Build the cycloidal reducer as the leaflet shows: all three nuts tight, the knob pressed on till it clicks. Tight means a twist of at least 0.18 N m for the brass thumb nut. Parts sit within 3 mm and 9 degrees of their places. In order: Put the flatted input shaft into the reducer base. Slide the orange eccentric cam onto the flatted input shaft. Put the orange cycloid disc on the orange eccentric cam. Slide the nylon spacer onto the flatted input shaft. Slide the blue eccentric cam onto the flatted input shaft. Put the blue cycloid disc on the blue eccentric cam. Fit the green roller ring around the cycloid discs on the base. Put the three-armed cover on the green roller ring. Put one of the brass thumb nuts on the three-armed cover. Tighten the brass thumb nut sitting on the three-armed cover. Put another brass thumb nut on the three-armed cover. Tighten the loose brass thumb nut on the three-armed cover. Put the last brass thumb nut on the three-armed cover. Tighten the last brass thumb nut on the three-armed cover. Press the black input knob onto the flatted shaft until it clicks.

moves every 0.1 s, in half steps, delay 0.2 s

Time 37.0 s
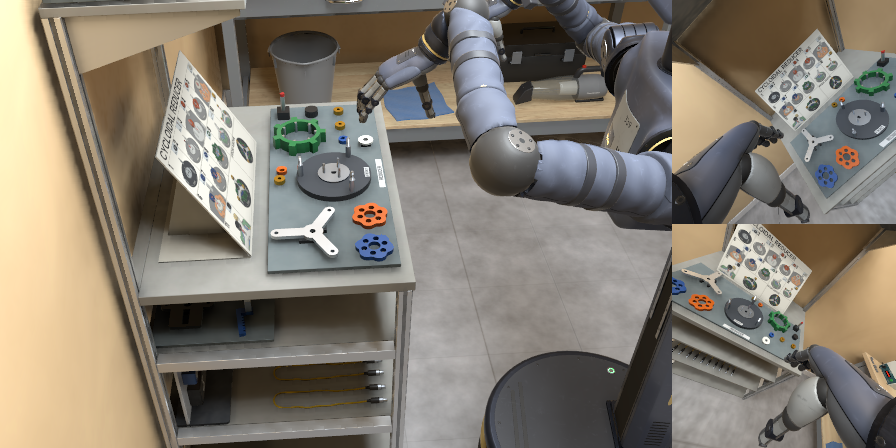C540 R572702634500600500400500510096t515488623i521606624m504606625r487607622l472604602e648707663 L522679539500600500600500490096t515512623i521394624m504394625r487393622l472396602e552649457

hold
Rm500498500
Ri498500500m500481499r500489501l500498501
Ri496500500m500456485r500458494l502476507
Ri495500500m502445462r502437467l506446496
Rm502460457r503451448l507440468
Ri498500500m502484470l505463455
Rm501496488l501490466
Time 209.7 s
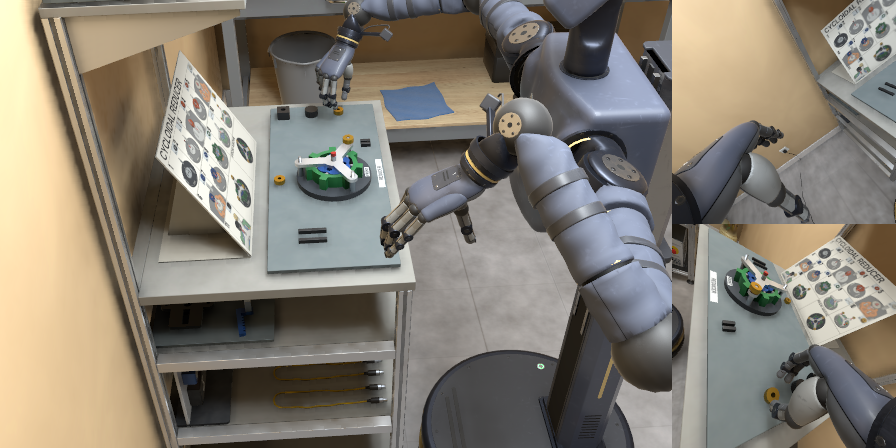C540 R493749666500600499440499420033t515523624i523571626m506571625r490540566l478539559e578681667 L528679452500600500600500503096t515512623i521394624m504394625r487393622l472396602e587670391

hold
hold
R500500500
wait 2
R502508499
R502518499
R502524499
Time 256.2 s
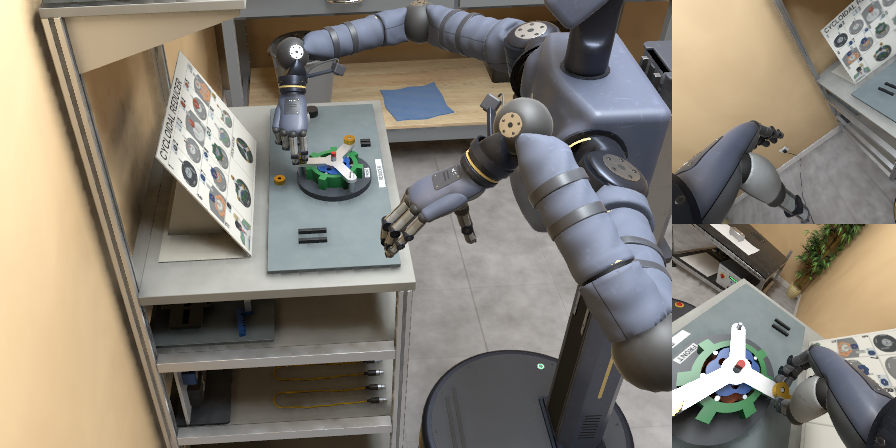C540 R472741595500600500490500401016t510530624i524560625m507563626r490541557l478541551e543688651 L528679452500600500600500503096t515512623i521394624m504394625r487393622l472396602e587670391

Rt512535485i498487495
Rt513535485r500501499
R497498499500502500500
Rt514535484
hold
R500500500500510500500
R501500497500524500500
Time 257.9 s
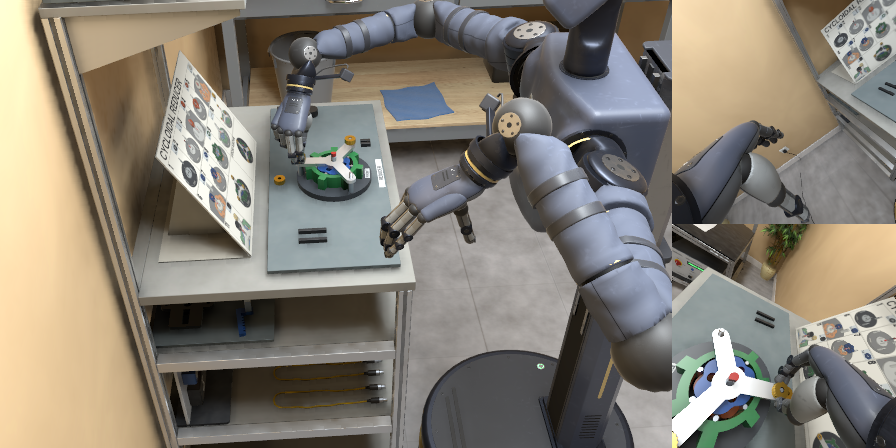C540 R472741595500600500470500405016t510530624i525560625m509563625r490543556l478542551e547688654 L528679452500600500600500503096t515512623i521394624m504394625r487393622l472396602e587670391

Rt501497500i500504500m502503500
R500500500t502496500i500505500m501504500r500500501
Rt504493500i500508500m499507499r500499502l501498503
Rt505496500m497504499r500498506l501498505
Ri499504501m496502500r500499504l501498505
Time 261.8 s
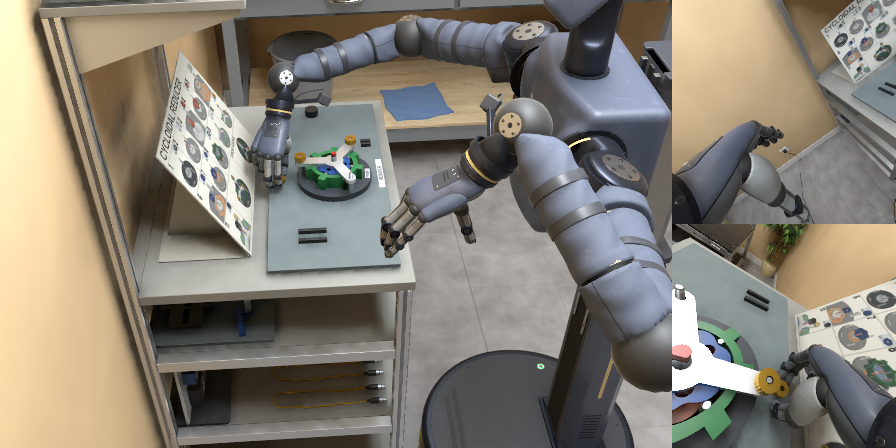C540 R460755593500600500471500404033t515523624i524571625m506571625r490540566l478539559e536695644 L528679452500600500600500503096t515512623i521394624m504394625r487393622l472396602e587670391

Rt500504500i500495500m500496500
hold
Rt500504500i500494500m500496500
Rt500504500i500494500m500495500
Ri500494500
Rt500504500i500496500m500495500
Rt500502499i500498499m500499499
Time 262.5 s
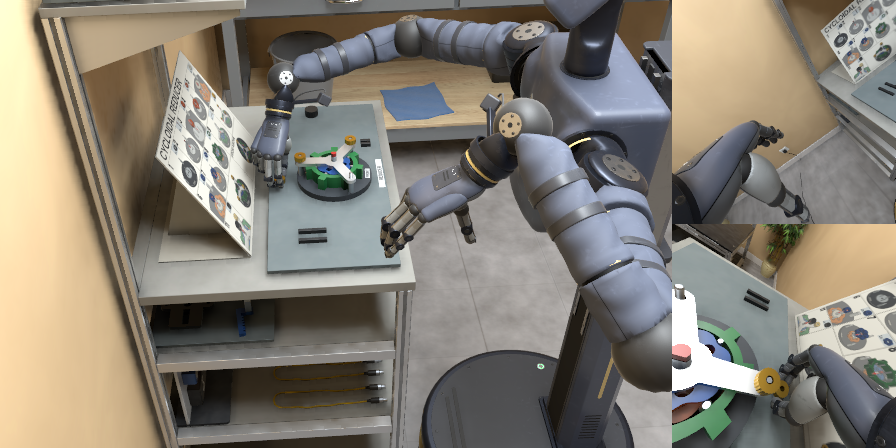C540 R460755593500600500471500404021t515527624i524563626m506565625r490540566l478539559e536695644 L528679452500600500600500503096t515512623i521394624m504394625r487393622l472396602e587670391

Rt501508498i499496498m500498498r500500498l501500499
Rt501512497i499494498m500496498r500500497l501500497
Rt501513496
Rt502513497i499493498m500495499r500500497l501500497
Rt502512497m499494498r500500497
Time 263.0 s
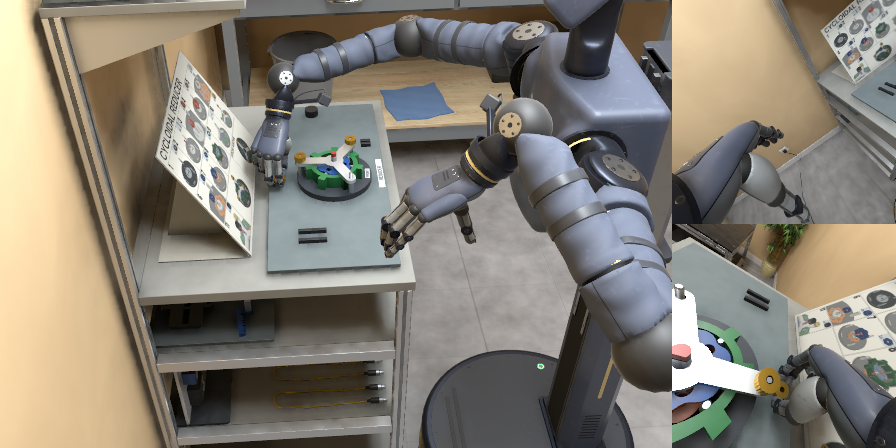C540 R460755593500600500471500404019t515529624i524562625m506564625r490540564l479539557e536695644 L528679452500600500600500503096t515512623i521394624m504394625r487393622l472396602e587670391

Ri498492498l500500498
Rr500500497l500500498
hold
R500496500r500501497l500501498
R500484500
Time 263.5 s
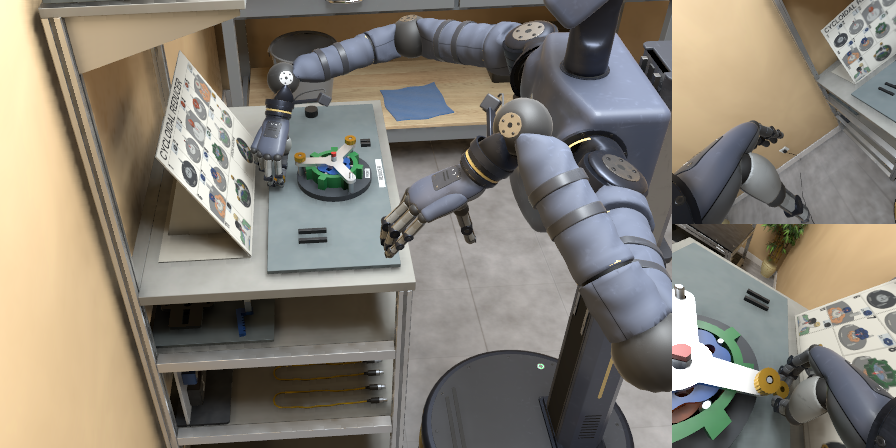C540 R460755593500600500471500404018t515529624i524562626m506563625r491540560l479539554e536695644 L528679452500600500600500503096t515512623i521394624m504394625r487393622l472396602e587670391

R500468500
R500446500r499501499l500501499e501472508
R502430499
R511414496
R525412493r500501499l500501499
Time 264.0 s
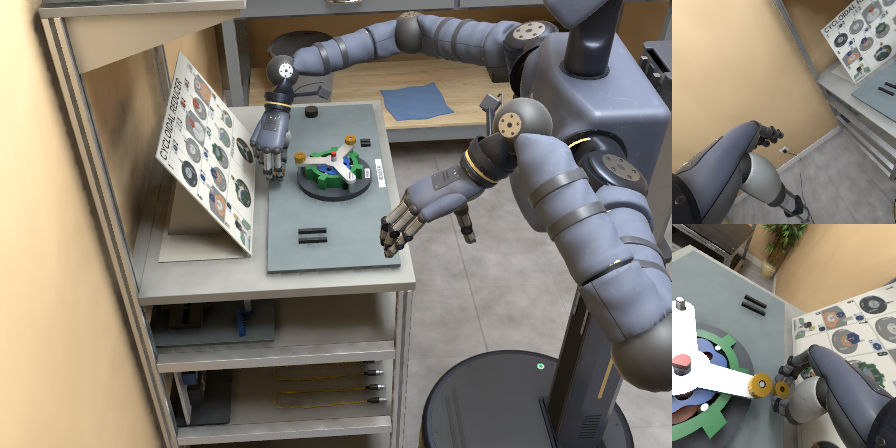C540 R460744593500600500471500404018t515529624i524562626m506563625r490541557l479541552e536690646 L528679452500600500600500503096t515512623i521394624m504394625r487393622l472396602e587670391

R556436483
R584470474e548478542
R600496470
R602504469
R600510470
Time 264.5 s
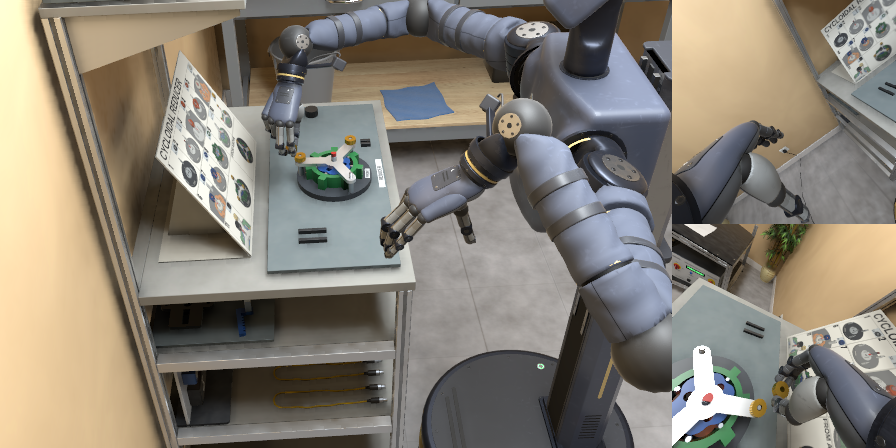C540 R473731588500600500471500404018t515529624i524562626m506563625r490542556l478542551e546684654 L528679452500600500600500503096t515512623i521394624m504394625r487393622l472396602e587670391

R594508470498500501500
R578510474
R561512481
R536514488
R517516494
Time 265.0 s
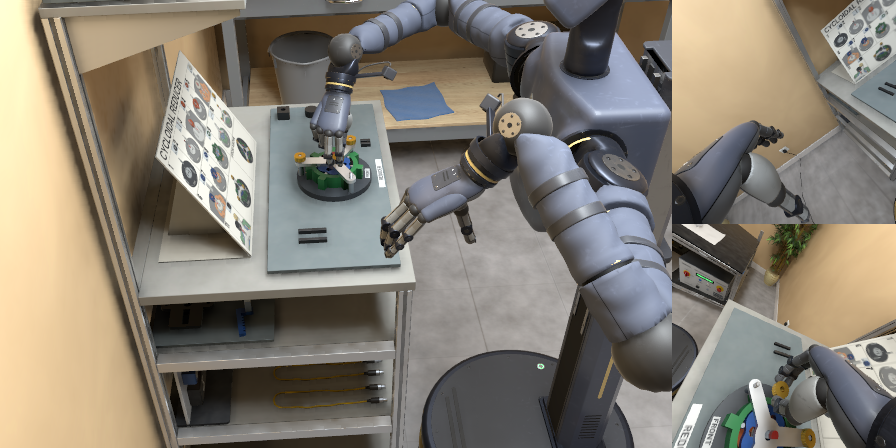C540 R498734580499600500471499404018t515529624i524562626m506563625r490542556l478542551e558683661 L528679452500600500600500503096t515512623i521394624m504394625r487393622l472396602e587670391

R504512499
hold
hold
hold
hold
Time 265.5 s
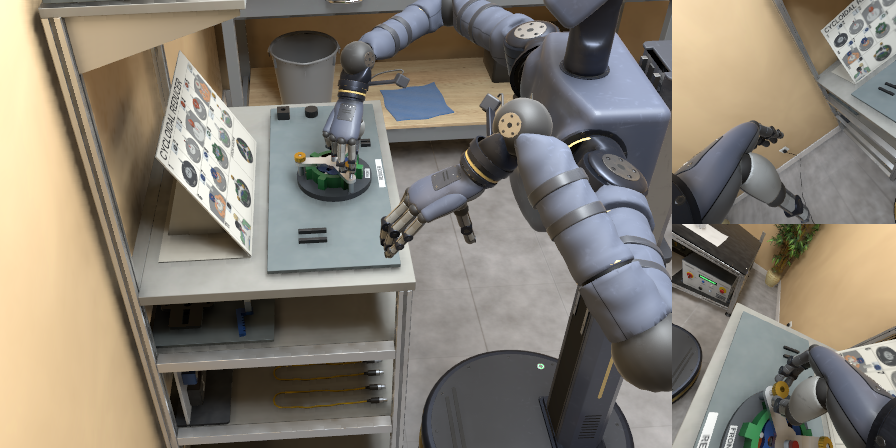C540 R500736579499600499471499404018t515529624i524562626m506563625r490542556l478542551e559684661 L528679452500600500600500503096t515512623i521394624m504394625r487393622l472396602e587670391

hold
R500502500499500498500
R500506500499500496500t500512497r500501500
R502506499
R502506499497500499500
R500506500
R500506500
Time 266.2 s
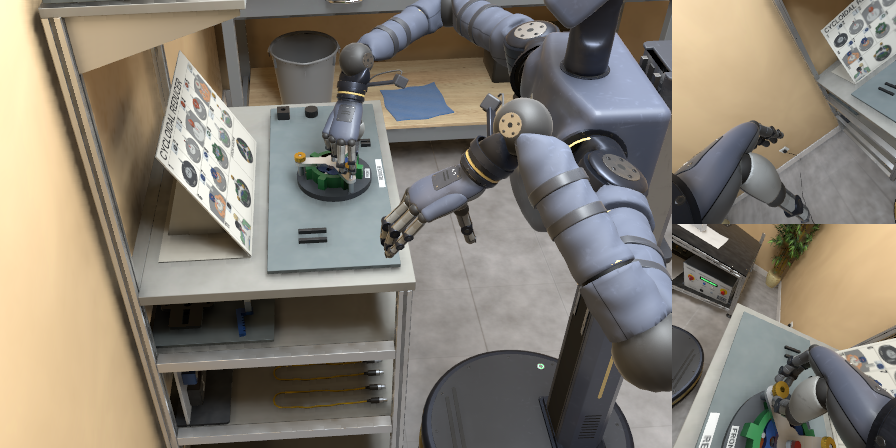C540 R501737579501600499471499404018t514529624i524561626m506563625r490543556l478542551e559684661 L528679452500600500600500503096t515512623i521394624m504394625r487393622l472396602e587670391

R500506500
R500506500
hold
Rt503512497
hold
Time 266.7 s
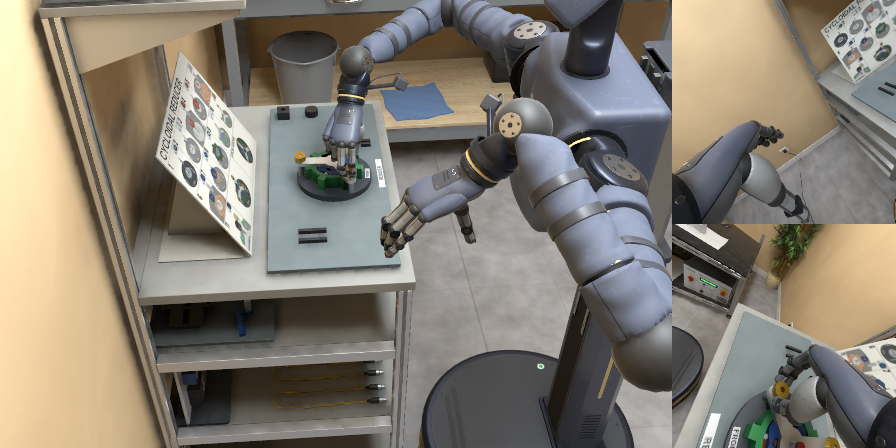C540 R501739579501600498471498404018t513529624i524561626m506563625r490543556l478542551e559685661 L528679452500600500600500503096t515512623i521394624m504394625r487393622l472396602e587670391

hold
R500504500
R500508500
R500508500
R500506500
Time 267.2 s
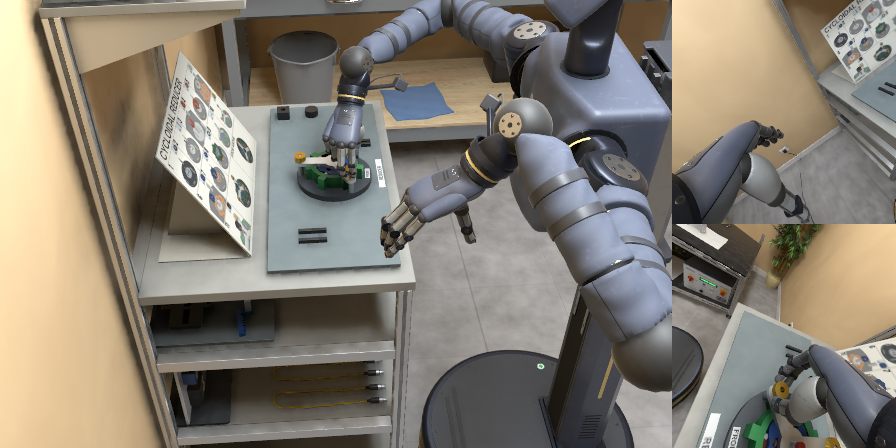C540 R501740579501600498471498404018t514529624i524561626m506563625r490543556l478542551e559685661 L528679452500600500600500503096t515512623i521394624m504394625r487393622l472396602e587670391

hold
R501500502
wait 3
Rt501506499i499496499m500498500
Rt500499500i500499500m500499500
Rt500498500i500501500m500501500
Rt500497500i500503500m500503500
Rt500497500i500504500m500504500
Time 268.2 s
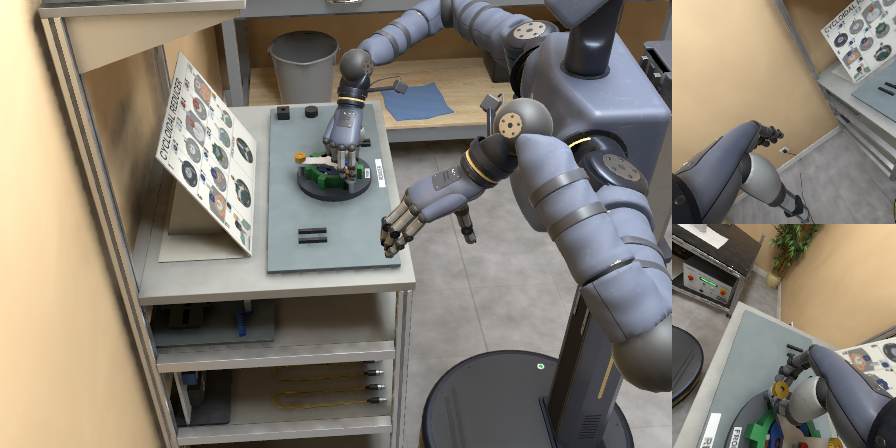C540 R501740579501600498471498404021t514527624i524563626m506564625r490543556l478542551e559685661 L528679452500600500600500503096t515512623i521394624m504394625r487393622l472396602e587670391

Rt500497500i500507500m500505500r500499502l500499501
Ri500505499m500503500r500498504l501497503
Rr500499503l501498505
Rm501500500r500499506
Rt501500500r500499505l500500502
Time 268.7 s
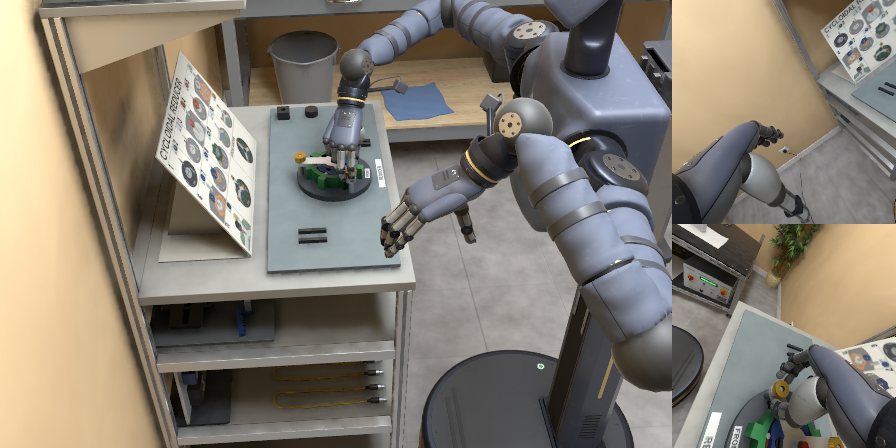C540 R501741579501600498471498404030t514524624i524570625m506569625r490541560l479539555e559685661 L528679452500600500600500503096t515512623i521394624m504394625r487393622l472396602e587670391

Ri500499500r500499505l500500503
Rr500500502
Rr500500502
Rl500500502
hold
R498498494503500501500
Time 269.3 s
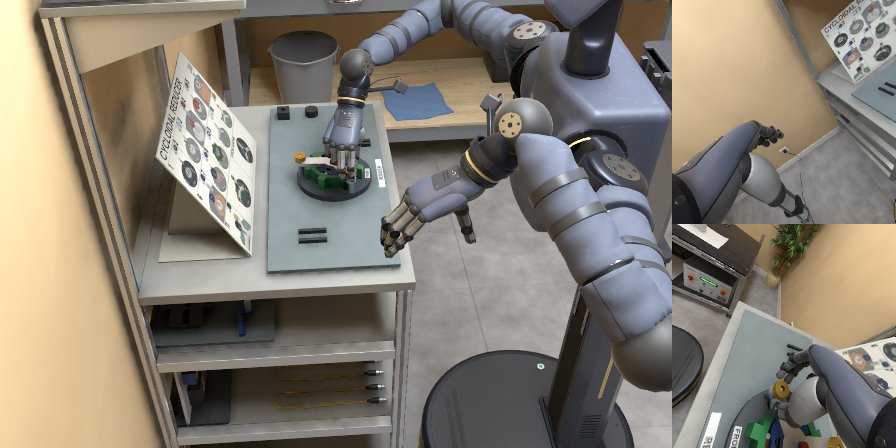C540 R501741579501600498471498404030t515524624i524569625m507569625r490540566l479539558e559685661 L528679452500600500600500503096t515512623i521394624m504394625r487393622l472396602e587670391

R495492487
R498490484503500503500
R507494484
R512496482t500503500
R511498479t501505500
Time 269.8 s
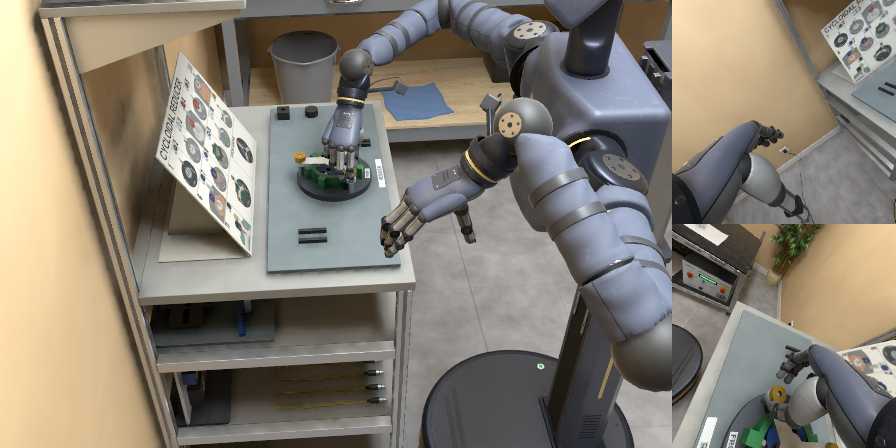C540 R501739576500600500471500404034t514519625i524569625m507569625r490540566l478539560e557685660 L528679452500600500600500503096t515512623i521394624m504394625r487393622l472396602e587670391

R504498477t501507499e484496491
R497500475t501510499
R489498476t500512498
R480498482t498514498
R474498493t496512498
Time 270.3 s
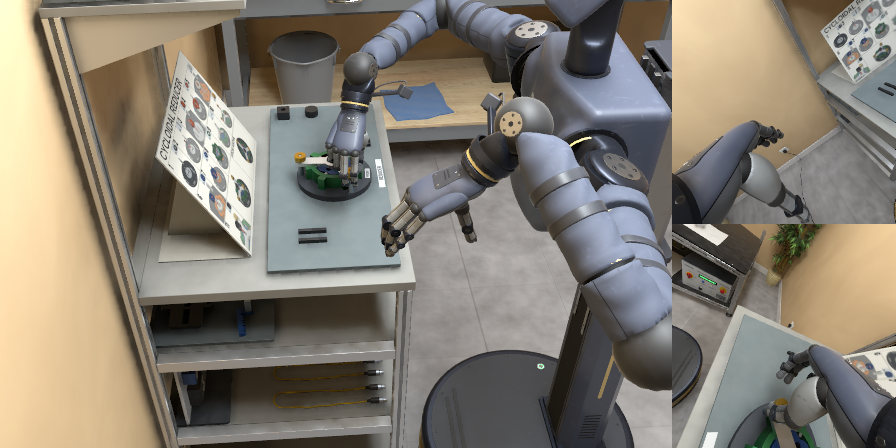C540 R502739572500600500471500404035t519519625i524569625m507569625r490540566l478539560e554685659 L528679452500600500600500503096t515512623i521394624m504394625r487393622l472396602e587670391

R473500502t492509498
R474500510t490504499
R482500515t493499500
R490500519t495495501
R498500522t499492501
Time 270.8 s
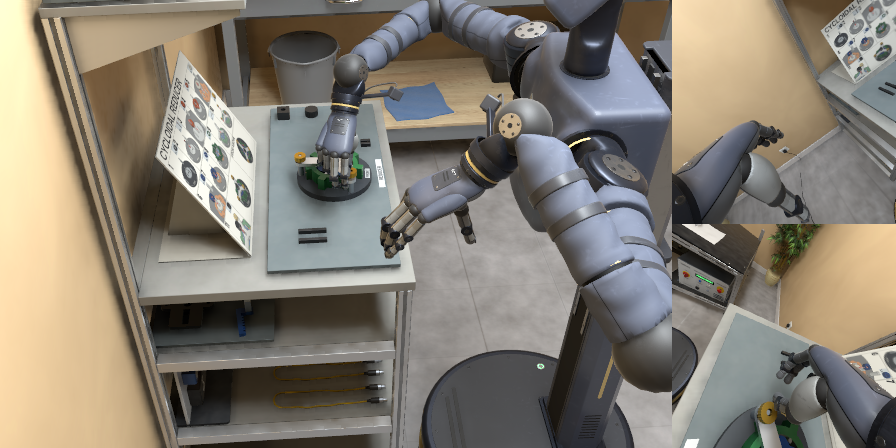C540 R496739572500600500471500404020t514534622i524569625m507569625r490540566l478539560e551686657 L528679452500600500600500503096t515512623i521394624m504394625r487393622l472396602e587670391

R505500519t502492501
R511502517t504491502
R518502512t505491502
R524502508t506491502
R526504501t507492502
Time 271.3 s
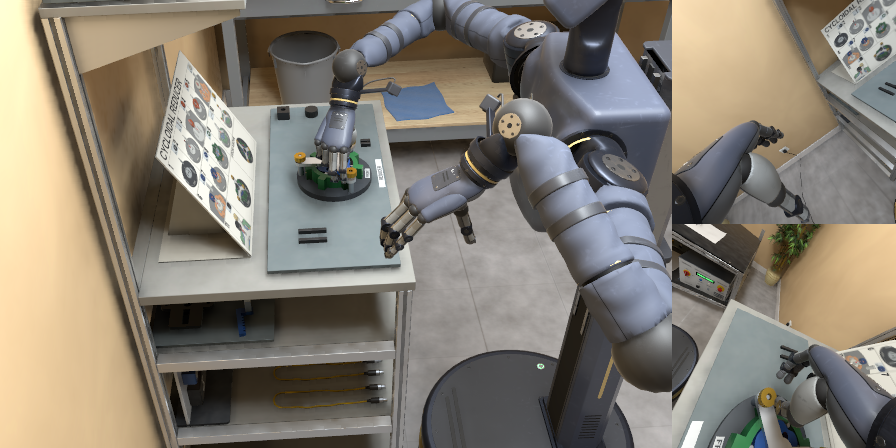C540 R497739577499600500471500404027t510527623i524569625m507569625r490540566l478539560e555685659 L528679452500600500600500503096t515512623i521394624m504394625r487393622l472396602e587670391

R524504491t508496501
R518502485t506501500
R510500481t503503500
R501500480t500504500
R497500480t498505500
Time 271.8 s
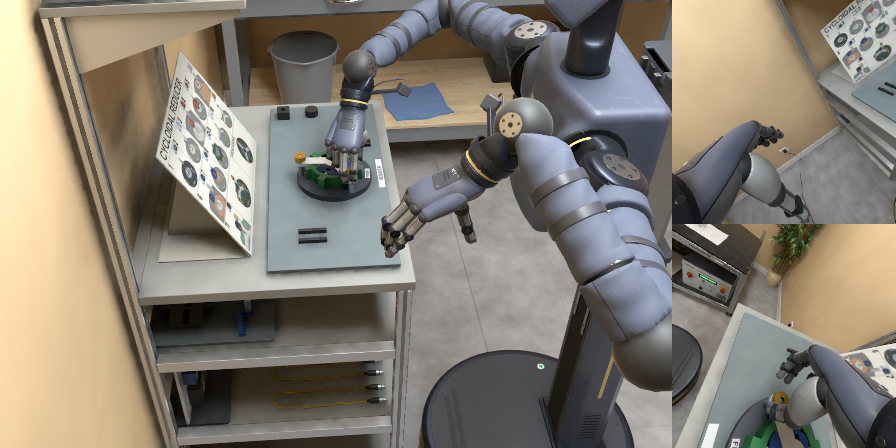C540 R502740575500600500471500404035t519519625i524569625m507569625r490540566l478539560e556685660 L528679452500600500600500503096t515512623i521394624m504394625r487393622l472396602e587670391

R489498483t497507499
R482500486t496509499
R476500492t494509498
R474500499t492508498
R471500509t489508498
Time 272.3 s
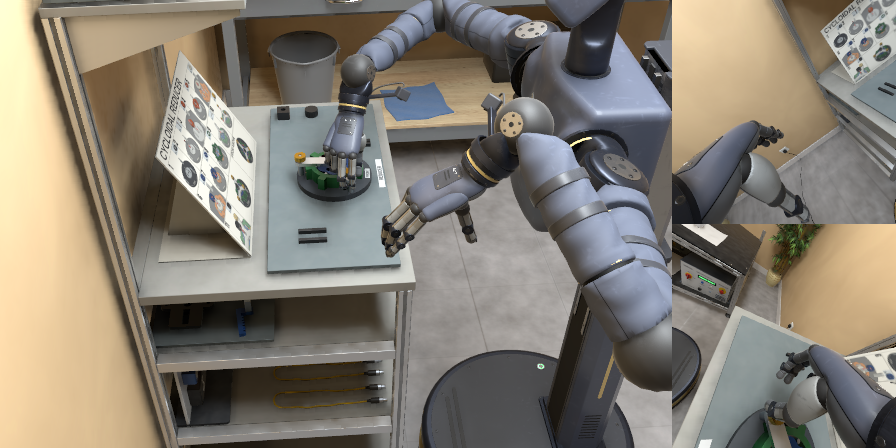C540 R500740571501600500471500404033t524521625i524569625m507569625r490540566l478539560e552686658 L529679452500600500600500503096t515512623i521394624m504394625r487393622l472396602e587670391

R472500517501498502500
R481498522t485497500
R495502526t490493501
R505502524t493492502
R512500519t501494502
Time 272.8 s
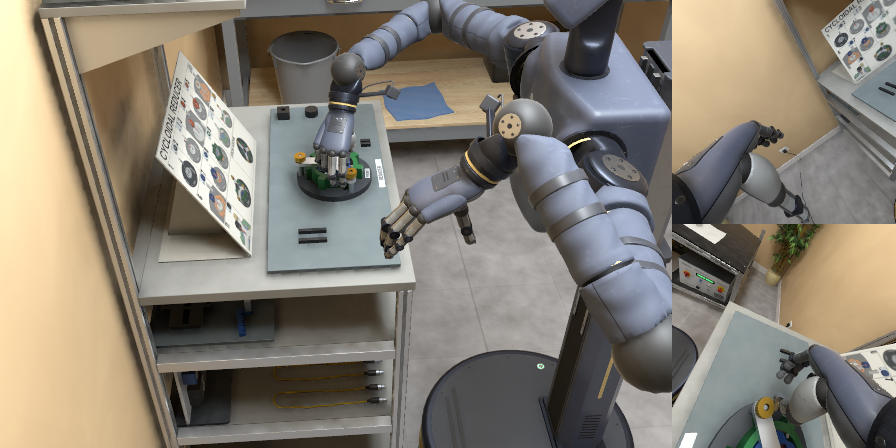C540 R496740575500600500471500404025t509529623i524569625m507569625r490540566l478539560e552686658 L528679452500600500600500503096t515512623i521394624m504394625r487393622l472396602e587670391

R515500511t504495501
R519500505t506496501
R521500498t507498501
R521500492t508500501
R518500485t507503500
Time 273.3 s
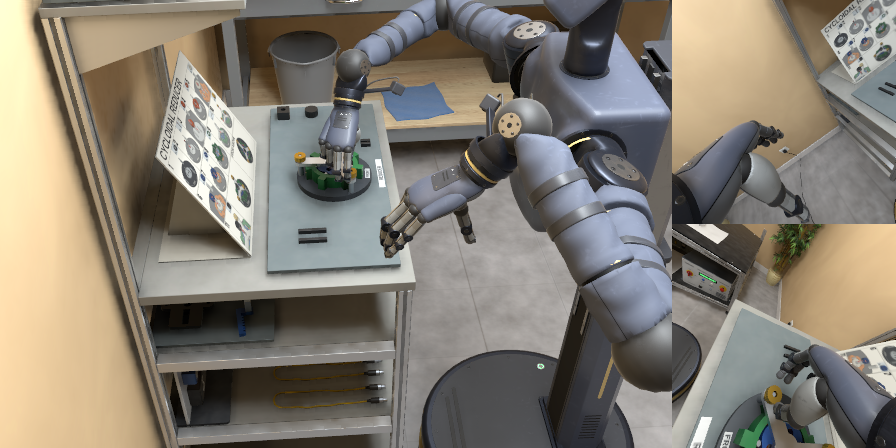C540 R500740577500600500471500404034t511520625i524569625m507569625r490540566l478539560e556685660 L528679452500600500600500503096t515512623i521394624m504394625r487393622l472396602e587670391

R512500480t506505499e492494497
R502500478t504506499
R494498479t501506499
R488500481t499508499
R482500486t497509499
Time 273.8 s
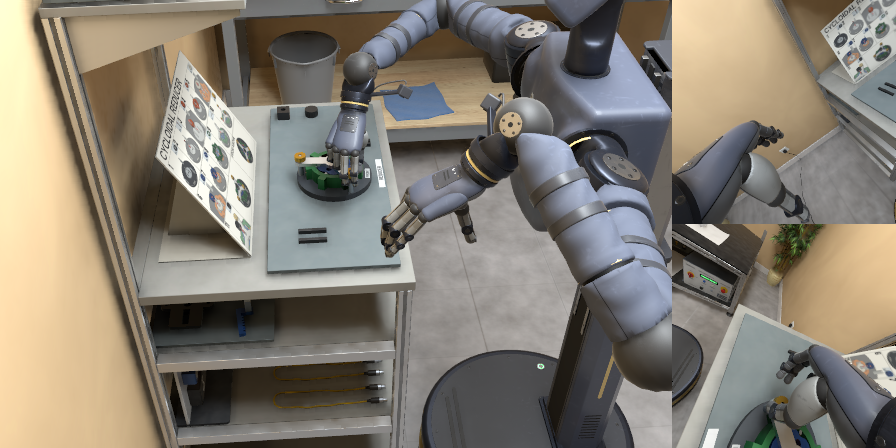C540 R502740573500600500471500404035t520519625i524569625m507569625r490540566l478539560e554685659 L528679452500600500600500503096t515512623i521394624m504394625r487393622l472396602e587670391

R477500492t495508499
R474498499t492506499
R473498508t490504499
R474498516t488500500
R487502522t491495500
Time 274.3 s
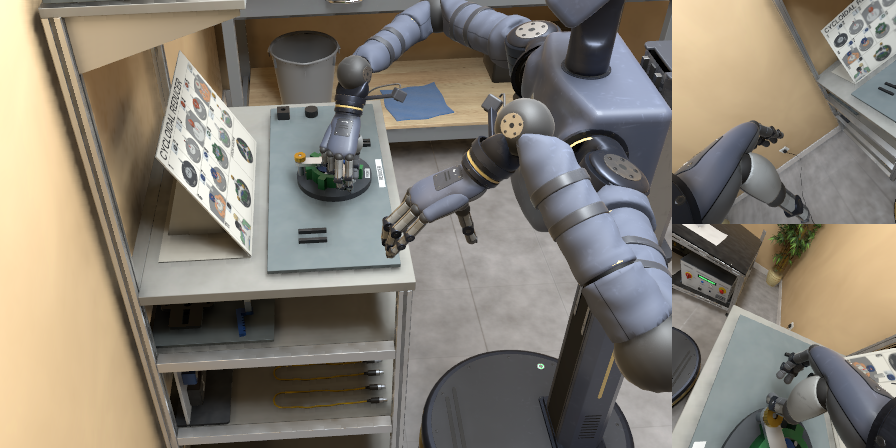C540 R497740571500600500471500404021t518533623i524569625m507569625r490540566l478539560e551686657 L528679452500600500600500503096t515512623i521394624m504394625r487393622l472396602e588670391

R495502526t493492501
R503502525t496489502
R510500522t499489502
R517500515t502490502
R522502507t504493501
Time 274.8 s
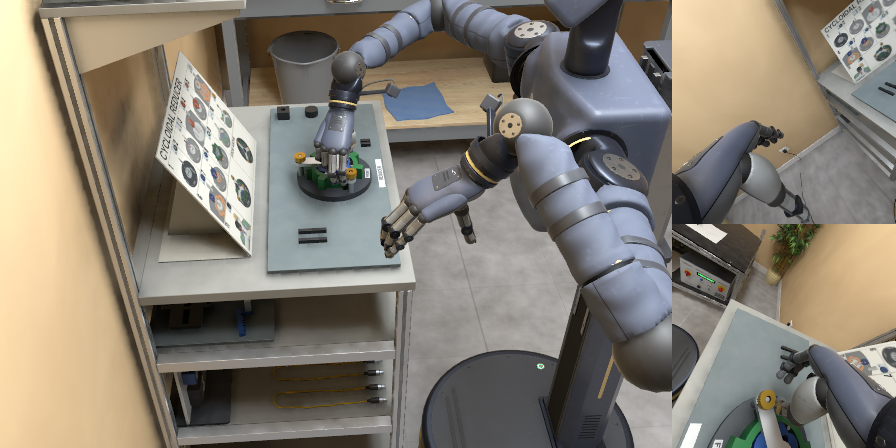C540 R496740576500600500471500404027t508527623i524569625m507569625r490540566l478539560e554685659 L528679452500600500600500503096t515512623i521394624m504394625r487393622l472396602e587670391

R518500502t505496501
Rt505500500
Rt504502500
Rt502504500
Rt501505500
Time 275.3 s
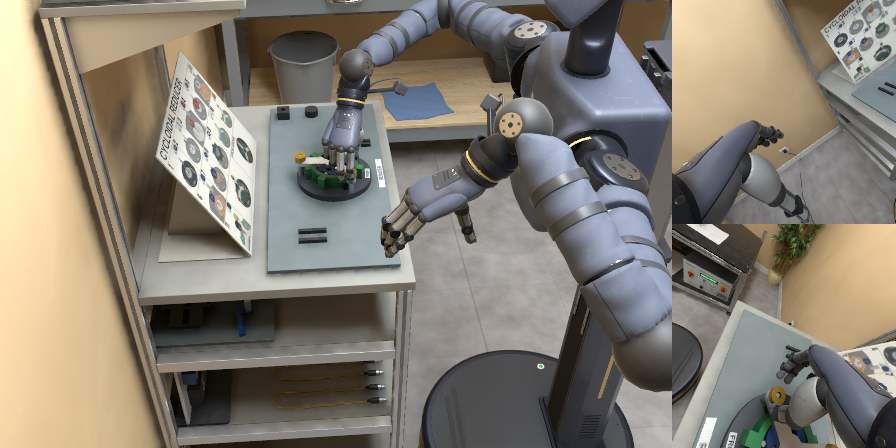C540 R500740577500600500471500404035t514519625i524569625m507569625r490540566l478539560e556685660 L528679452500600500600500503096t515512623i521394624m504394625r487393622l472396602e587670391

Rt501506499
Rt501506499
Rt501506499
Rt501506499
Rt501507499
hold
R505500496t501508499
R512500491
R513500484t502509499
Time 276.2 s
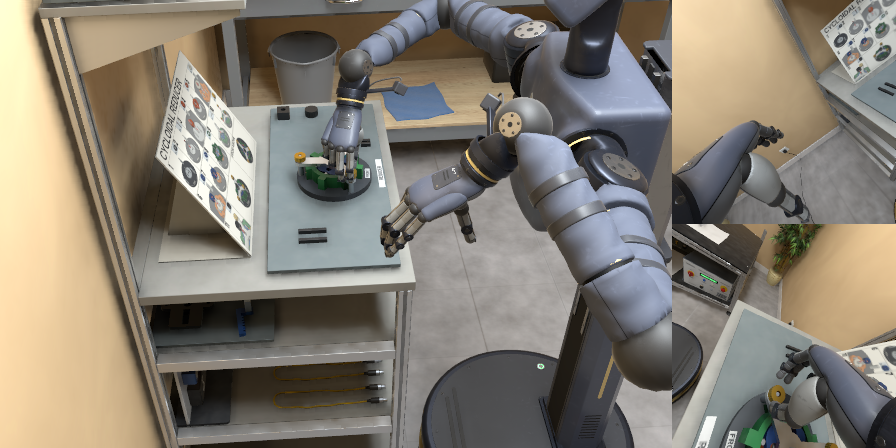C540 R500740577500600500471500404032t514522625i524569625m507569625r490540566l478539560e557685660 L528679452500600500600500503096t515512623i521394624m504394625r487393622l472396602e587670391

R510500477
R505500474t503510498
R496500474t501512498
R487500477
R479500484t497508498
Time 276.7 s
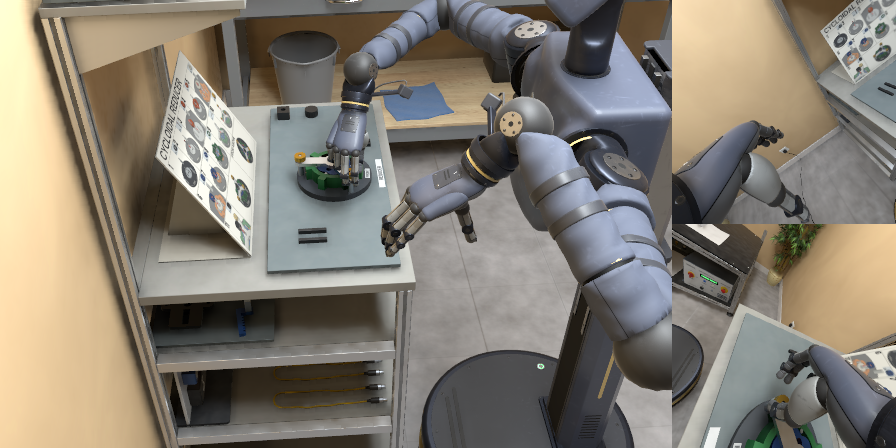C540 R502740573500600500471500404029t519525624i524569625m507569625r490540566l478539560e555686659 L528679452500600500600500503096t515512623i521394624m504394625r487393622l472396602e587670391

R476500494t495505499
R477500502t493500500
R482500509t495496501
R484500515t497494501
R490500519t497491502
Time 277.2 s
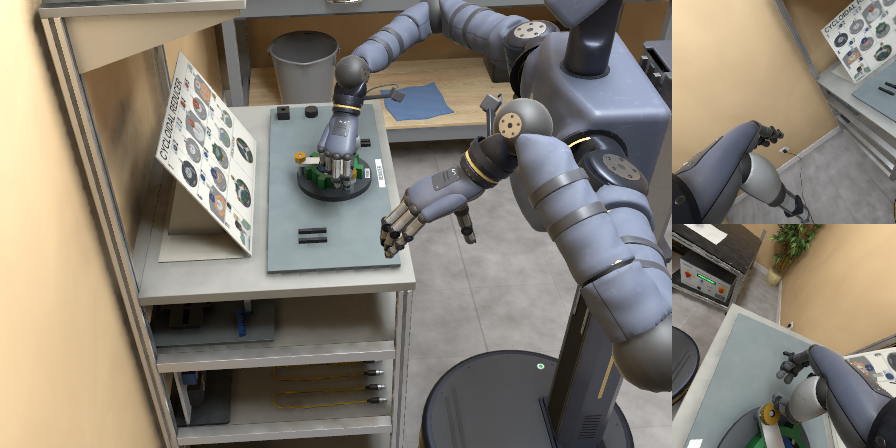C540 R497740572500600500471500404019t515535622i524569625m507569625r490540566l478539560e551686657 L528679452500600500600500503096t515512623i521394624m504394625r487393622l472396602e588670391

R496500523t497489502
R505502524t498487502
R515502522t501487502
R521502516t503487502
R524502508
